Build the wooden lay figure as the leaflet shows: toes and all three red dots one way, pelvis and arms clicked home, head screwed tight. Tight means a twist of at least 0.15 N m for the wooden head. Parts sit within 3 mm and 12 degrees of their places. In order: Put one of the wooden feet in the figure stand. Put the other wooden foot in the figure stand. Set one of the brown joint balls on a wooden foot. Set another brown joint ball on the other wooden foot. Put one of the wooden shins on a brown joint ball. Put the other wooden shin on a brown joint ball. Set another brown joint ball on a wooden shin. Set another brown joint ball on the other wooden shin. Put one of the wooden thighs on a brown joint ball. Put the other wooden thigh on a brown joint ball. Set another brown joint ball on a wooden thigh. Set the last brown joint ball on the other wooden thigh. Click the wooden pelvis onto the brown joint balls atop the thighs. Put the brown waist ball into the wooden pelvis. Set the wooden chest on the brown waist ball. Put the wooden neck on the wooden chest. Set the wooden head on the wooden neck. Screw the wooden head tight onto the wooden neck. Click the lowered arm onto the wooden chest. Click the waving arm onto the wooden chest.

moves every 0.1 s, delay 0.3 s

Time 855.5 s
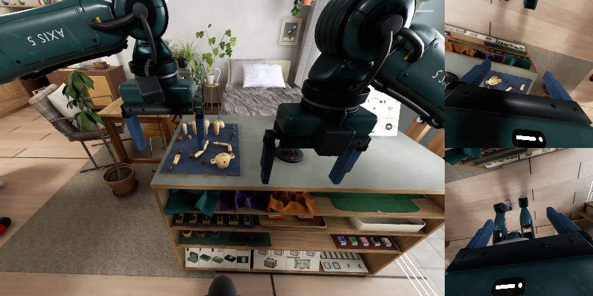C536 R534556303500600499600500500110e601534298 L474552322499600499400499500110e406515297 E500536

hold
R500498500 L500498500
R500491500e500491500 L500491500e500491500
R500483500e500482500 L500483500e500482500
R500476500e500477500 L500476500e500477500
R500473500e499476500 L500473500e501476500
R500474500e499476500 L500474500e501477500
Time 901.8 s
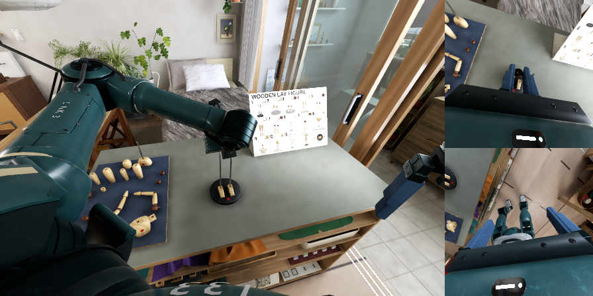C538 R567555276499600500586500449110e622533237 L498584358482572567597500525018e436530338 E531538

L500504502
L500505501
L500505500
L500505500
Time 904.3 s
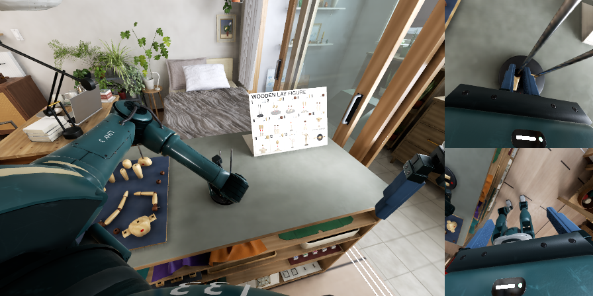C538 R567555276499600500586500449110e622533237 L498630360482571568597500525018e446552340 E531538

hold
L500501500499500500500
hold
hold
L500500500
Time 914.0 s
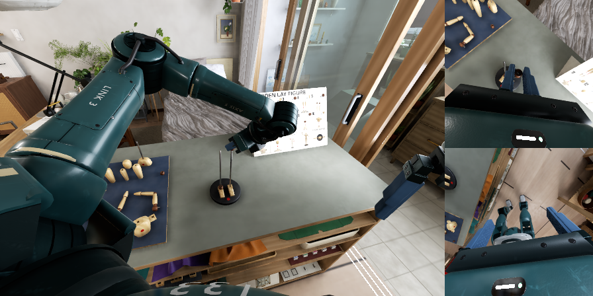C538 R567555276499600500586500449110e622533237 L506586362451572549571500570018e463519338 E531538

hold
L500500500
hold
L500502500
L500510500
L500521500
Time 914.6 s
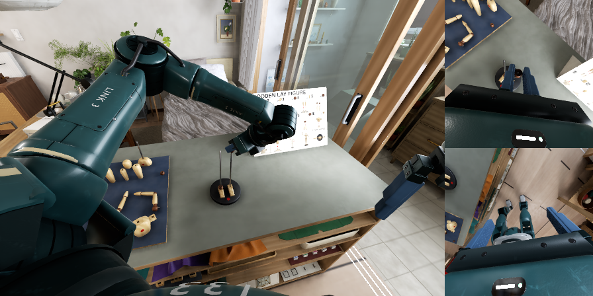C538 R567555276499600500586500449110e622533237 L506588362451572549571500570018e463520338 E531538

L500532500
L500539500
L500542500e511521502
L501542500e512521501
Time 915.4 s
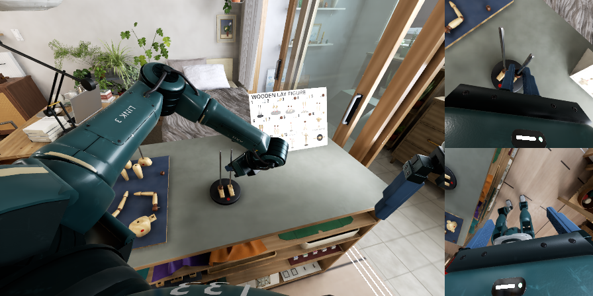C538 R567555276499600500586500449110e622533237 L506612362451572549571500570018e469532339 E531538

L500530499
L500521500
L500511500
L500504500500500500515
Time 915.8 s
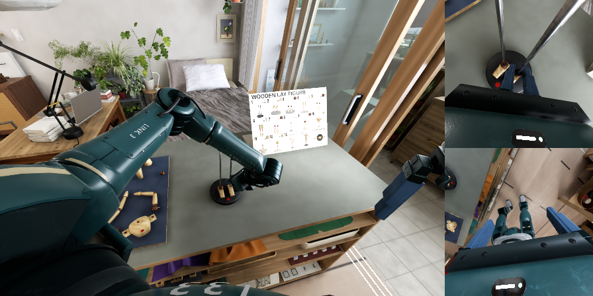C538 R567555276499600500586500449110e622533237 L506629362451572549571500570018e472544339 E531538

L500500500500500500508
hold
hold
hold
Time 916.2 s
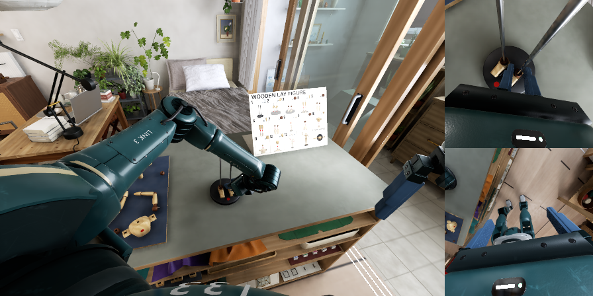C538 R567555276499600500586500449110e622533237 L506633362451572549571500570027e473549339 E531538

hold
L505492495
L511483489
L515474481
L512468476499501500510
L496465475499503499500
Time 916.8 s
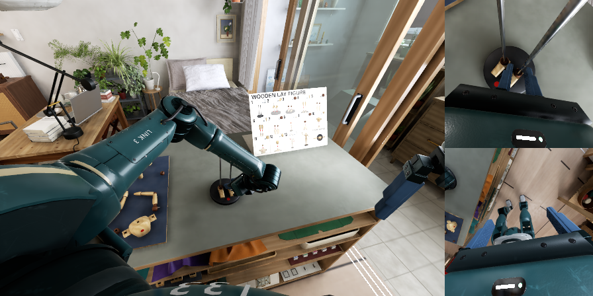C538 R567555276499600499586500449110e622533237 L507632361451572549571500570025e473548338 E531538

L477468476498504498500
L463473479497505497500
L456478483497506497500
L451483489497507498500e445481500
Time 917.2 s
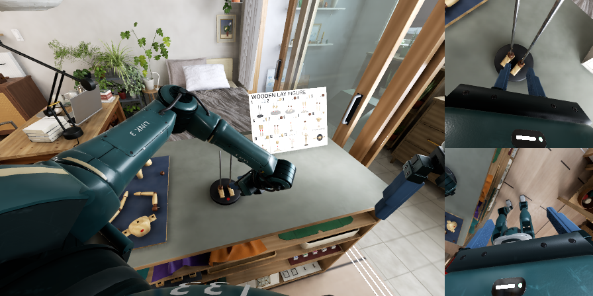C538 R567555276499600500586500449110e622533237 L510619352453573550573500569035e472541339 E531538

L449487494496507498500
L447492500496507498500
L447497505496507498500e424504481
L447502510496506499500e422514473
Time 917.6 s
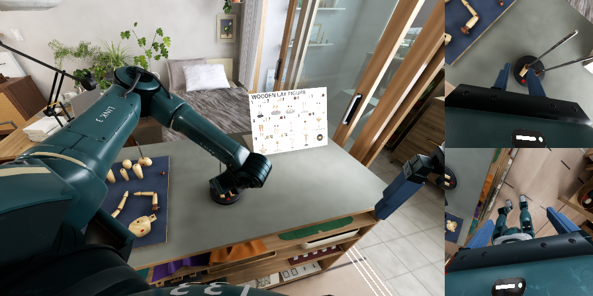C538 R567555276499600500586500449110e622533237 L493609345461577551579499562035e452532341 E531538

L449505513497506499500e422523463
L449506515497506498500e426526452
L448507516497506499500
L447507518497506499500
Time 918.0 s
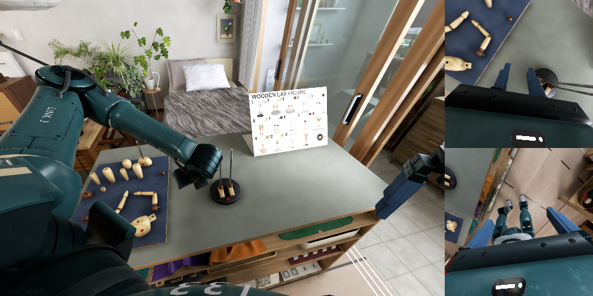C538 R567555276499600500586500449110e622533237 L471607346469581549585500553035e420533333 E531538

L449507517497506499500
L449507516497506499500
L449507516497507499500
L448507516497507499500
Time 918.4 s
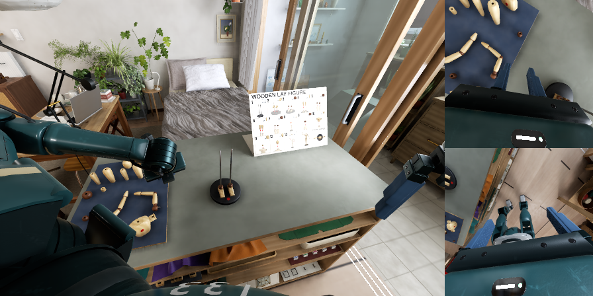C538 R567555276499600500586500449110e622533237 L449610353476585548589500545035e393542311 E531538

L449507516496506499500e488506464
L450507516496506499500e492505472
L451508516497506499500e495504479
L454511516497506500500
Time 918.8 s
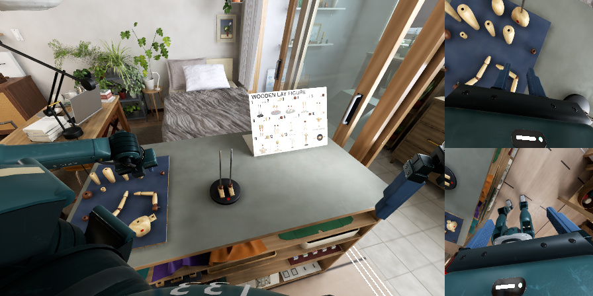C538 R567555276499600500586500449110e622533237 L428613360482587545593500537035e381546289 E531538

L462513516497505500500
L475516513498503500500
L488515510
L496510505
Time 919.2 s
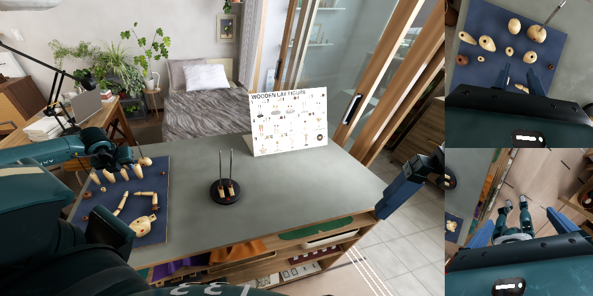C538 R567555276499600500586500449110e622533237 L407617366488590542596500529035e379548280 E531538

hold
hold
hold
L500505503
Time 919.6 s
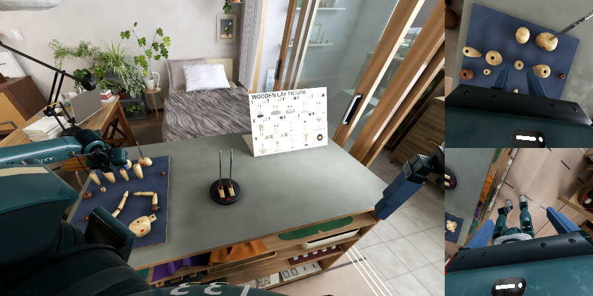C538 R567555276499600500586500449110e622533237 L400623371489591541597500526035e379547283 E531538

L500511505
L499514506500501500500
L499514506
L499513506
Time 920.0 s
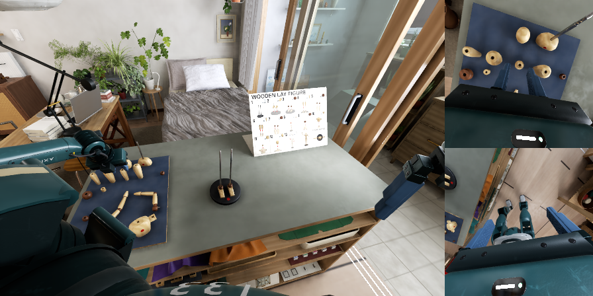C538 R567555276499600500586500449110e622533237 L400624371489591541597500526035e379547284 E531538

L499510505
L499506503
hold
hold
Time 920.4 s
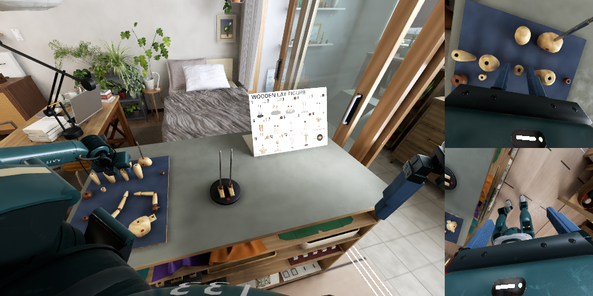C538 R567555276499600500586500449110e622533237 L400630374489591541597500525035e381546289 E531538

L500500499500500500480
hold
hold
hold
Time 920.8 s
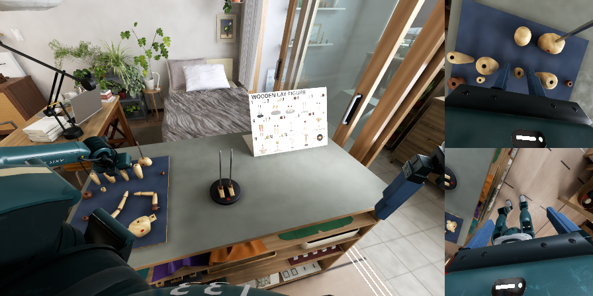C538 R567555276499600500586500449110e622533237 L400631374489591541597500525035e381546290 E531538

hold
hold
L500500500500500500493
L500500500500500500504
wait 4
L500489500
L500476500
L501461500
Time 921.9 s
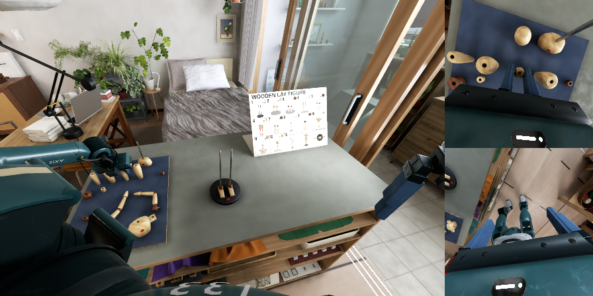C538 R567555276499600500586500449110e622533237 L400631374489591541597500525019e381546290 E531538

L503453499
L514451498e497503489
L526455496e500505498
L540465494500499500500
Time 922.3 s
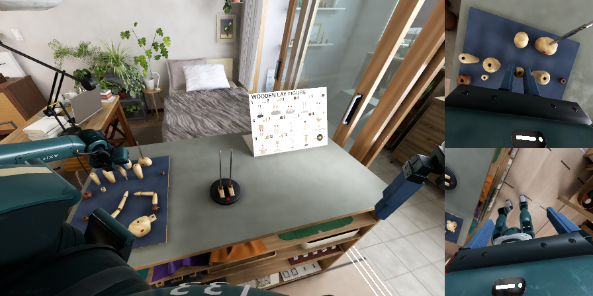C538 R567555276499600499586500449110e622533237 L400622374489591541597500525019e380546286 E531538

L549474491
L553480490
L554482490500500499500
L555482491
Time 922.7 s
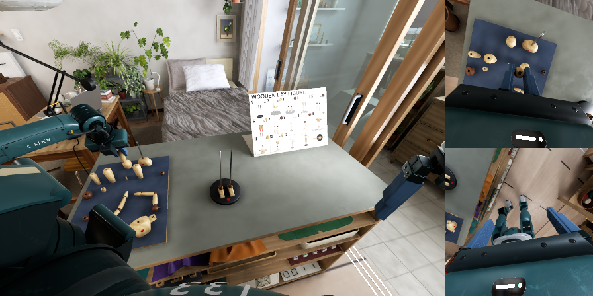C538 R567555276499600500586500449110e622533237 L410604372489591541597500526019e380547284 E531538

L554482491
L554482490500500499500
L554483490
L554483490500501499500
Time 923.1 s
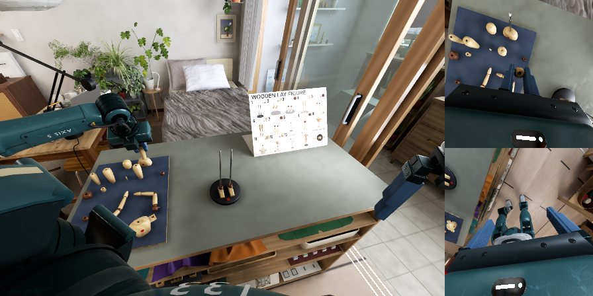C538 R567555276499600499586500449110e622533237 L433595368489590541597500526019e383544295 E531538

L554482490
L554482490500500499500e536483538
L554482490
L554481490
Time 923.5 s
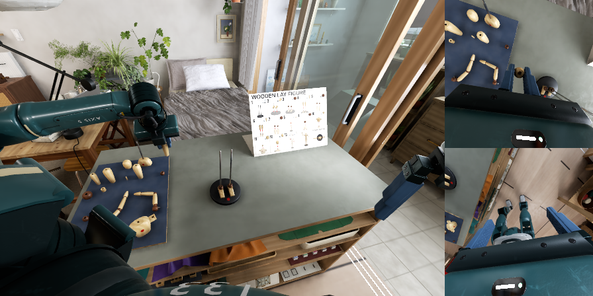C538 R567555276499600500586500449110e622533237 L455587364490590542597499526019e392540310 E531538

L554482490499500499500
L551483491
L545486491
L533495493
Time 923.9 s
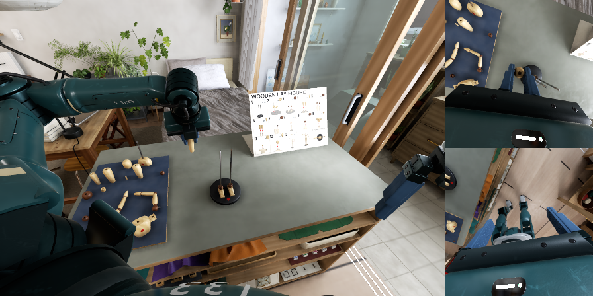C538 R567555276499600500586500449110e622533237 L478579360490590542597499526019e409532326 E531538

L521504496e519495507
L509505499
L503502500
hold
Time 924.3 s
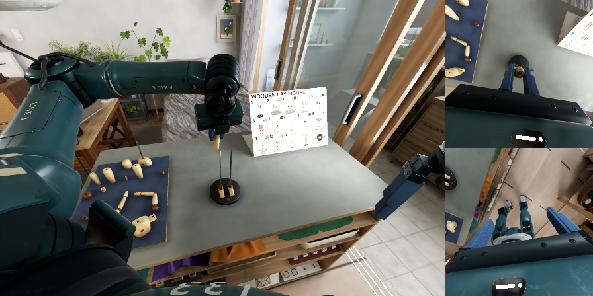C538 R567555276499600500586500449110e622533237 L496574356490591541597498526019e427527335 E531538

hold
hold
L499500502
L498501504
L498502505
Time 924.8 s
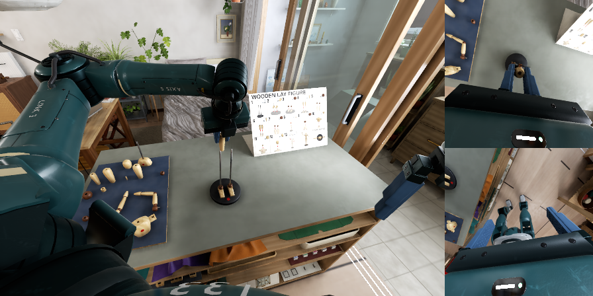C538 R567555276499600500586500449110e622533237 L499575356491591541597498526019e429527336 E531538

L499502505
L499502504
L499502504501500501500
L499503504
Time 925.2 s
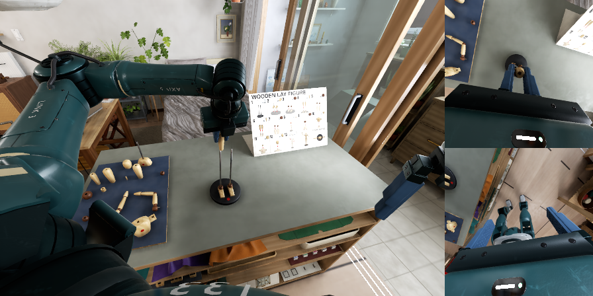C538 R567555276499600500586500449110e622533237 L499576357491591541597498526019e429527336 E531538

L499504503
L499505501
L500505500
L500505500
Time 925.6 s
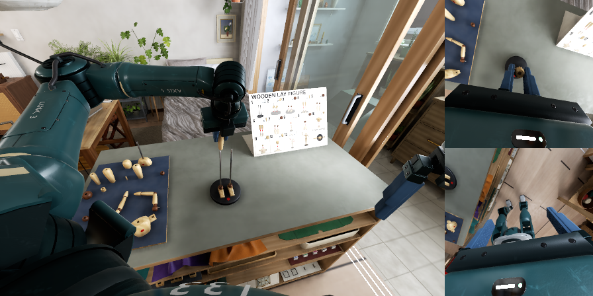C538 R567555276499600500586500449110e622533237 L498577359490590542597499526019e429528336 E531538

L500505500
L500505500
L500505500
hold
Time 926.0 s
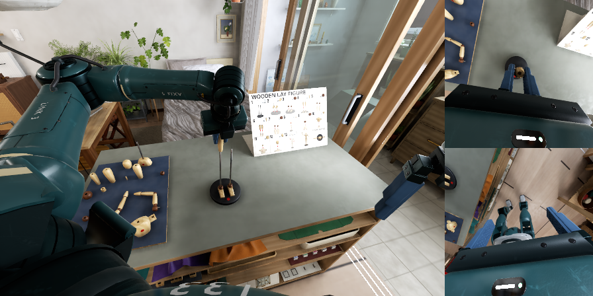C538 R567555276499600500586500449110e622533237 L498579359490590542597499526019e429528336 E531538

hold
hold
hold
hold
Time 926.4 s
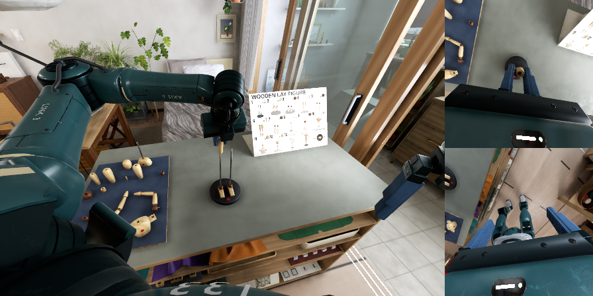C538 R567555276499600500586500449110e622533237 L498581359490590542597499526019e429529336 E531538

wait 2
L499509500
L500519500
L500529500
L500534500
L500538500e502512502
L500539500
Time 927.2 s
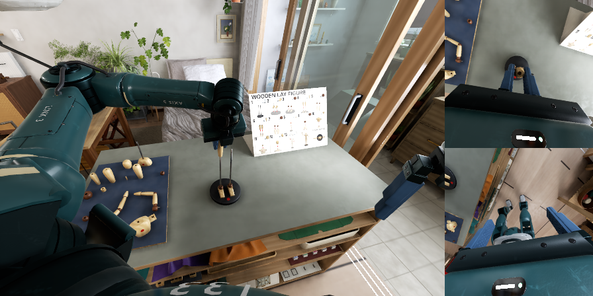C538 R567555276499600500586500449110e622533237 L498586359490590542597499526019e429531336 E531538

L500539500
L500538500
L500537500
L500534500
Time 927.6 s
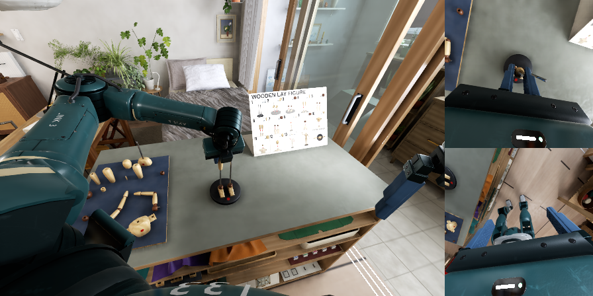C538 R567555276499600500586500449110e622533237 L498602359490590542597499526019e430536337 E531538

L500526500
L500518500
L500510499e503500501
L500503500500500500514e500499500
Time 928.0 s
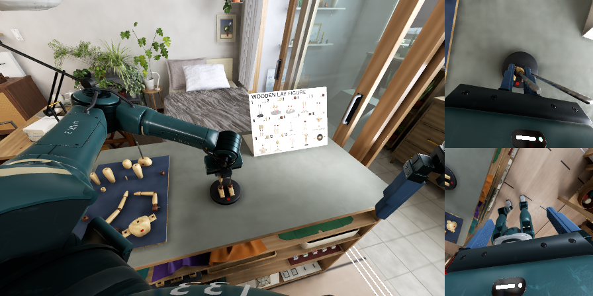C538 R567555276499600500586500449110e622533237 L498617359490590542597499526019e432543338 E531538

L501499500500501500507e501500500
L500500500e500499500
hold
hold
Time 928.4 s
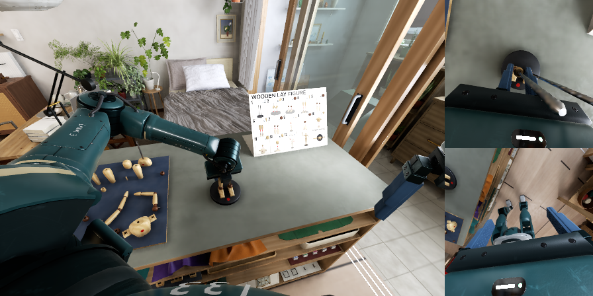C538 R567556276499600500586500449110e622534237 L498621359490590542597499526029e433546338 E531538

hold
L502490496499499499500
L505478491
L506465485
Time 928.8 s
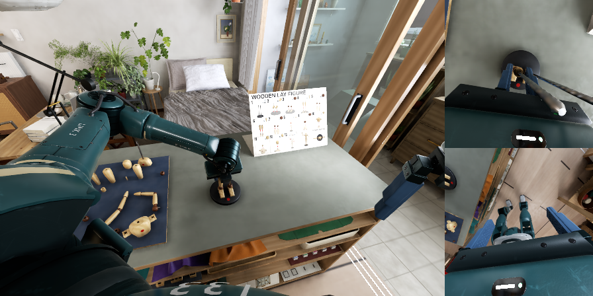C538 R567555276499600500586500449110e622533237 L498621359490590542597499525026e433545338 E531538

L504460480498500500509
L493465475493502500500
L479478472488505499500
L467502474483508496500
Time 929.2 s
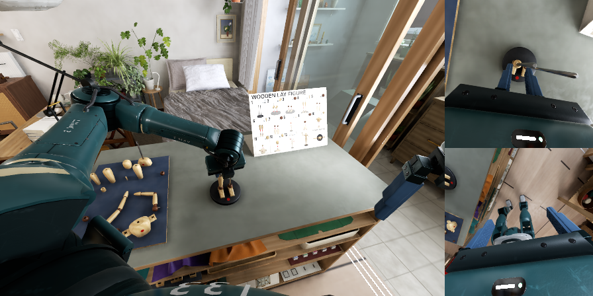C538 R567555276499600499586500449110e622533237 L500610354491591541597498526026e433542338 E531538

L461523478480509493500
L458533481480510490500
L457531483482509487500
L456528488486508484500
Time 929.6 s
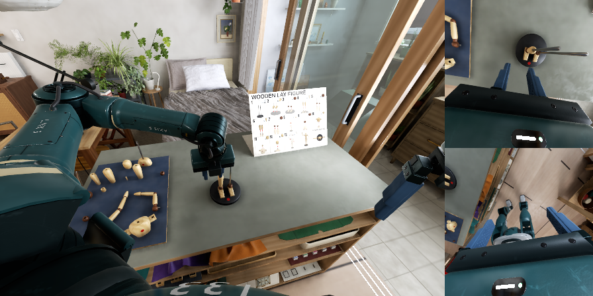C538 R567555276499600500586500449110e622533237 L490605344498597523598498518035e421539334 E531538

L454525495491506483500
L452521504499503484500
L451517512504501486500e471497450
Re499501502 L449514517508499490500e477499455
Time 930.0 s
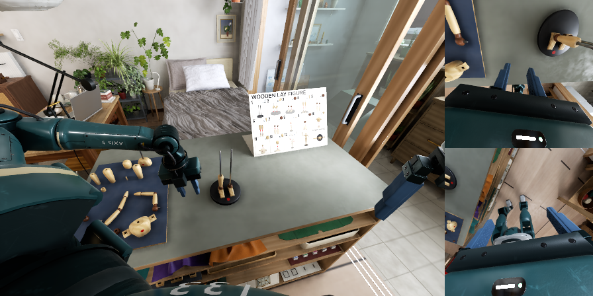C538 R567555276499600500586500449110e622533237 L472618337520598499598481508035e396543315 E531538

L448511520511498494500e483499461
L448508521513498498500e488498467
L446507520512498501500e491498472
L446504520513498504500e492499474
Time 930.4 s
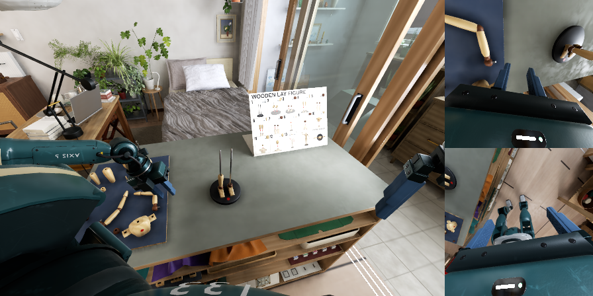C538 R567555276499600500586500448110e622534237 L451624343537593506592462506035e383542294 E531538

L444502519513497506500e493499475
L444500517513497507500e494499476
L443498515512498508500e496500478
L442496513512498510500e497499480
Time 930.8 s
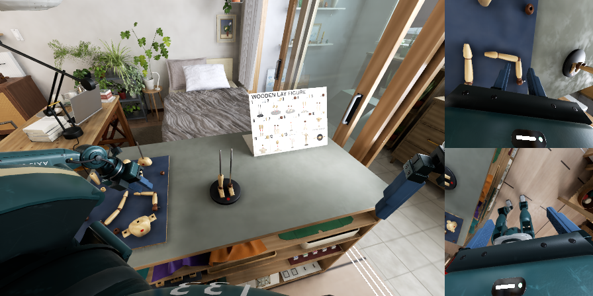C538 R567555276499600500586500449110e622533237 L429627351535590524593463502035e379541281 E531538

L442493511511498511500e497499480
L442490509511498512500e498500482
L443489508510498512500e499500483
L445490508509498513500e499499488
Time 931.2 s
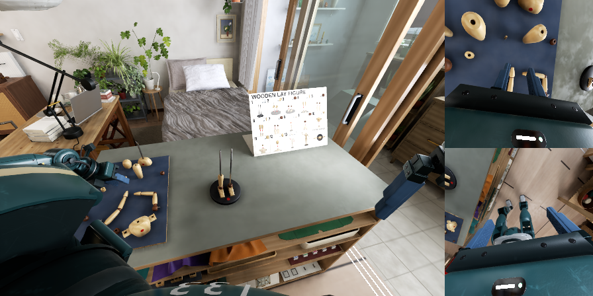C538 R567555276499600500586500449110e622534237 L404626357523588541597475499035e377541272 E531538

L450494508508499512500e499500494
L465501510506499509500e499502502
Re500500500 L480507510504499506500e500504508
L492506507
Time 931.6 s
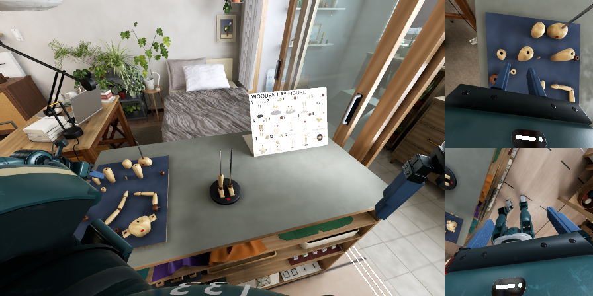C538 R567555276499600500586500449110e622534237 L381622361506584554600493499035e377541265 E531538

hold
L500500500
hold
L500501500
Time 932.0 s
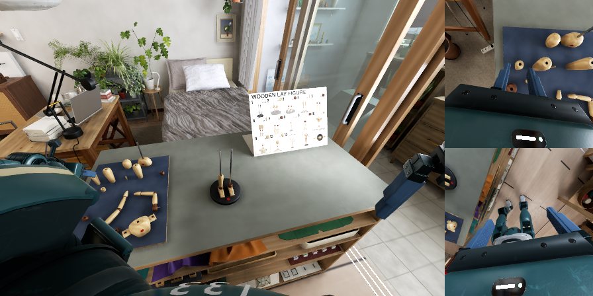C538 R567555276499600500586500449110e622533237 L373624364500582558600500500035e377542266 E531538

L501505503
L501510506
L501512508
L501512509
L500511508
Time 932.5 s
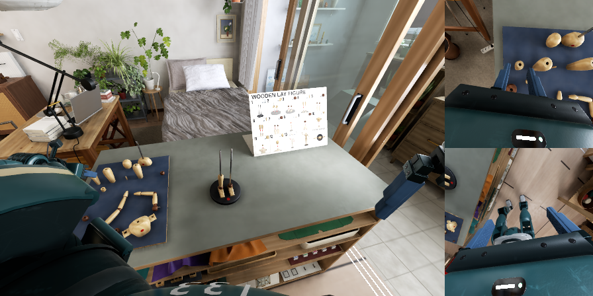C538 R567555276499600500586500449110e622533237 L373625365500582558600500500035e377542268 E531538

L500510507
L500506504
hold
hold
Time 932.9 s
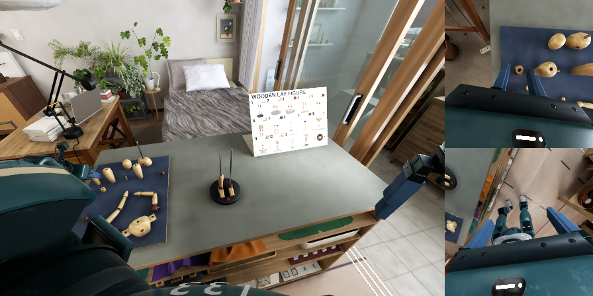C538 R567555276499600500586500449110e622533237 L373630368500582558600500500035e377544273 E531538

hold
L500500500500500500480
hold
hold
hold
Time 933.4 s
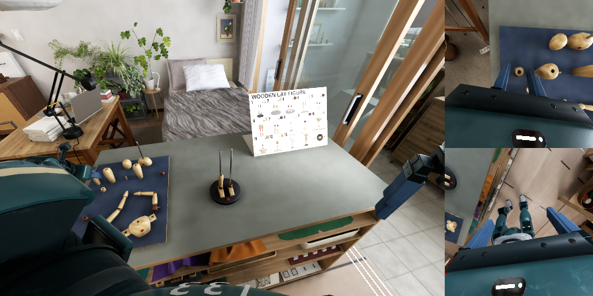C538 R567555276499600500586500449110e622533237 L373631369500582558600500500034e377544275 E531538

hold
hold
L500500500500500500494
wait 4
L500489500
L500476500
L500462499e498494481
Re501498498 L504454499e498493480
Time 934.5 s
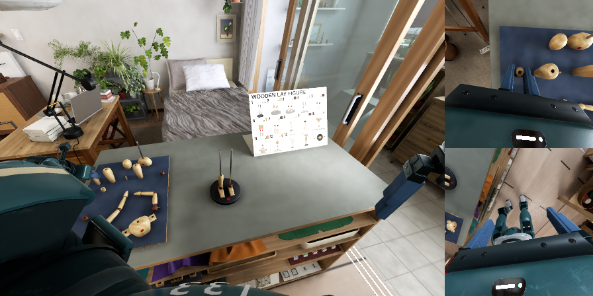C538 R567555276499600500586500449110e622533237 L373631369500582558600500500019e377544275 E531538

Re500499499 L514452499e499489483
L526456498e500487487
L539464497e500489491
L549475495e500494495
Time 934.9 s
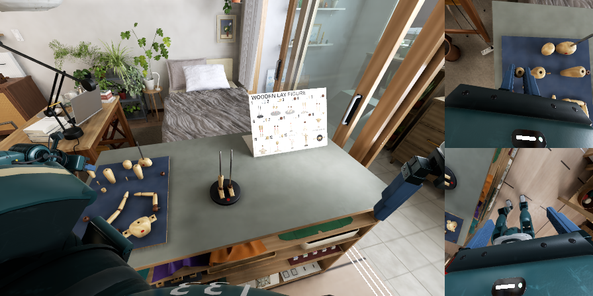C538 R567556276499600500586500449110e622533237 L374617369500582558600500500019e377542268 E531538

L553481496
L554485495
L555484495
L555484495
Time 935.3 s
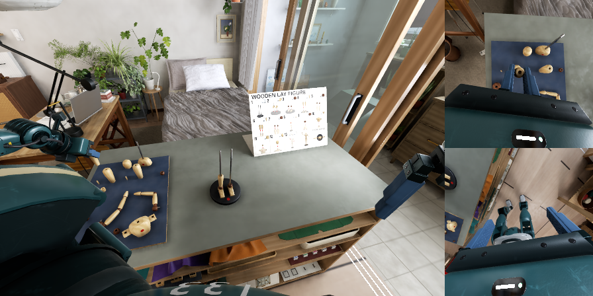C538 R567555276499600500586500449110e622533237 L389601367500582558600500500019e377537264 E531538

L554484495e501505520
L555484495500500499500
L555483495
L555483495
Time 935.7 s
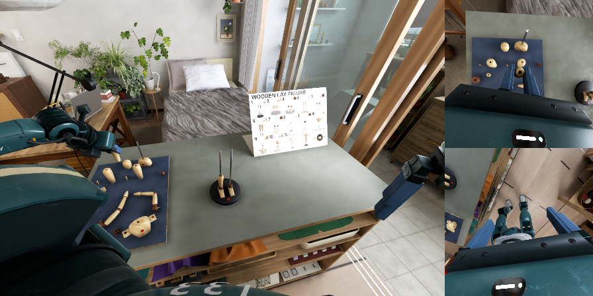C538 R567555276499600499586500449110e622533237 L412594365499582557600501500019e377536268 E531538

L554484495
L554484495
L554484495
L555484495500500499500
